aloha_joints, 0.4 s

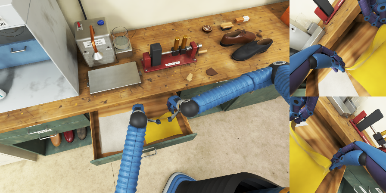R joints 11 63 -43 130 13 -88 92, 485 -387 803, 1 -2 -100, 80 -60 2, 1, tips 14 25 145, 24 42 142, 6 41 142, -10 41 138. L joints 43 7 -67 91 31 -65 18, 624 -249 806, 2 -1 -100, -61 80 -2, 0, tips 13 -32 144, 24 -46 144, 6 -41 140, -10 -42 137. Torso joints 480. Camera 393 52 1717, 27 -42 -87, -86 -51 -2
[0.756, 0.128, -1.171, 1.596, 0.546, -1.132, 0.312, 0.00, 0.013, -0.032, 0.144, 0.024, -0.046, 0.144, 0.006, -0.041, 0.140, -0.010, -0.042, 0.137, 0.197, 1.098, -0.746, 2.261, 0.220, -1.540, 1.611, 0.01, 0.014, 0.025, 0.145, 0.024, 0.042, 0.142, 0.006, 0.041, 0.142, -0.010, 0.041, 0.138, 0.480]

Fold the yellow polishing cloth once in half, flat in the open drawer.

[0.713, 0.120, -1.182, 1.530, 0.462, -0.954, 0.303, 0.00, 0.016, -0.046, 0.143, 0.020, -0.034, 0.138, 0.006, -0.040, 0.140, -0.010, -0.043, 0.137, 0.183, 1.071, -0.800, 2.190, 0.047, -1.495, 1.640, 0.00, 0.016, 0.038, 0.145, 0.021, 0.034, 0.138, 0.006, 0.038, 0.140, -0.010, 0.041, 0.138, 0.480]
